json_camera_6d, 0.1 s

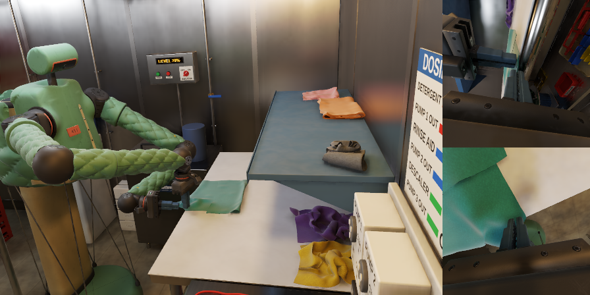R -146 239 1507, 7 94 34, -44 34 -83, 4. L -191 247 1528, 100 5 -6, -3 92 39, 2. Base. Camera 1646, -8 -94 -34
{"right": {"position": [-0.146, 0.239, 1.507], "rotation": [0.894, 0.090, -0.439, -0.442, 0.336, -0.832], "gripper": 0.004}, "left": {"position": [-0.191, 0.247, 1.528], "rotation": [-0.071, 0.384, -0.921, -0.028, 0.922, 0.387], "gripper": 0.002}, "base": [0.000, 0.000, 0.000]}

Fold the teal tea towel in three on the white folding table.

{"right": {"position": [-0.145, 0.243, 1.509], "rotation": [0.894, 0.090, -0.439, -0.442, 0.336, -0.832], "gripper": 0.007}, "left": {"position": [-0.191, 0.247, 1.528], "rotation": [-0.071, 0.383, -0.921, -0.027, 0.922, 0.385], "gripper": 0.000}, "base": [0.000, 0.000, 0.000]}
